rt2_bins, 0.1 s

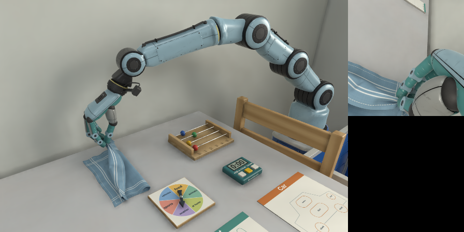R 463 907 820, -1 -8 -100, 20 98 -8, 0, tips 19 56 144, 26 68 149, 5 64 147, -15 61 145, -32 64 130. Camera -239 1174 1267, 71 -55 -45, -61 -79 1

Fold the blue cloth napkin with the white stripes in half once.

0 131 134 121 125 128 133 255 128 128 128 128 128 128 128 128 128 128 128 128 128 128 128
